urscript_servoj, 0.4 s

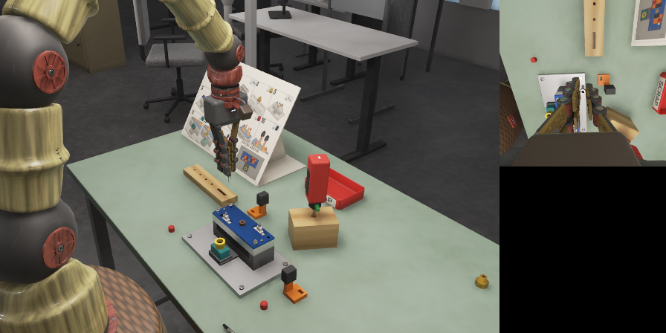R joints -19 13 27 95 -1 46 -62, 551 178 157, -1 -1 -100, 99 -14 -1, 10. Torso joints 255. Camera -100 -562 735, 60 61 -51, 71 -70 0
servoj([-0.3333, 0.2297, 0.4714, 1.6509, -0.0137, 0.8004, -1.0904])
rq_move(237)
set_torso([0.255])

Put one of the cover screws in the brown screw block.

servoj([-0.4658, 0.3877, 0.4359, 1.4807, -0.0071, 0.8411, -0.9553])
rq_move(243)
